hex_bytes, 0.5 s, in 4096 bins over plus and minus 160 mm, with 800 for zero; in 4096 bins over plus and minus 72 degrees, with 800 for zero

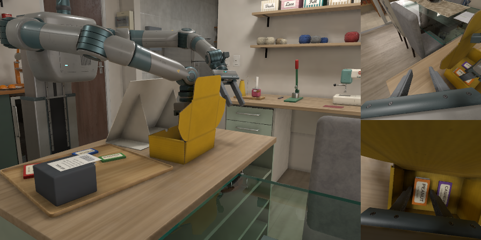R 37 319 1051, 5 100 -4, -54 0 -84, 62. L 231 178 1167, 29 71 -64, -89 -5 -46, 56. Base. Camera 345, 0 21 98, 100 0 0

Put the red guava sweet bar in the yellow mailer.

8148723FD80080080083C8008008008008008008FF800800800
